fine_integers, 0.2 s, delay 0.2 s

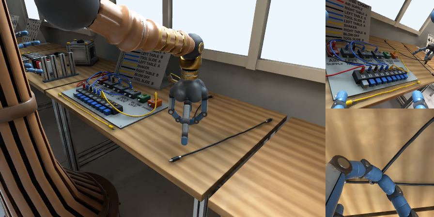R 364 -534 77, 0 0 -100, 59 -81 0, 0, tips 0 -9 166, 121 0 175, 0 9 166, -121 0 175. L 122 296 245, 84 -55 2, -19 -26 95, 195, tips 0 110 179, 110 0 179, 0 -109 179, -109 0 179. Camera -220 -1006 505, 63 64 -44, 72 -70 0
36432,-53412,7749,29866,9745,1,0,0,-866,16573,12145,-7,17454,22,885,16597,-12120,2,17460,12192,29567,24464,15630,5369,10306,19540,0,10976,17861,11008,1,17862,0,-10941,17936,-10927,-1,17930

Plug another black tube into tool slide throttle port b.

36434,-53413,7754,29864,9746,3,23,0,-205,16048,12105,-7,17475,21,-69,15956,-12129,2,17465,12191,29562,24465,15622,5380,10290,19540,0,11028,17867,11018,0,17854,-1,-10982,17921,-10993,-1,17949
